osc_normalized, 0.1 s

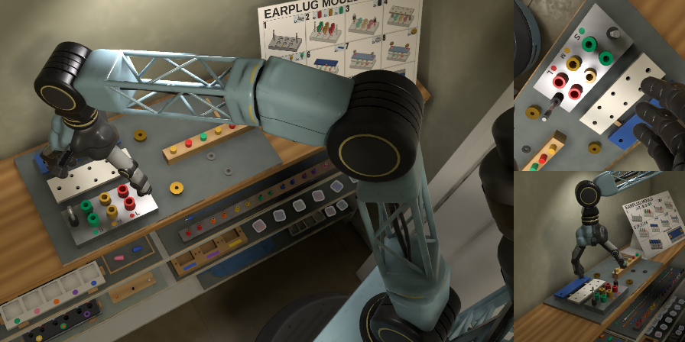R 700 238 137, -1 0 -100, 93 36 -1, 135, tips 0 -106 168, 30 54 178, 0 52 178, -30 54 178. Camera 187 508 1108, 25 -44 -86, -74 -66 12

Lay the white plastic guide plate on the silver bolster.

[0.026, -0.009, -0.017, 0.007, 0.000, -0.110, -0.63, 0.000, 0.000, 0.000, 0.000, -0.022, 0.000, 0.000, -0.020, 0.000, 0.000, -0.024, 0.000]
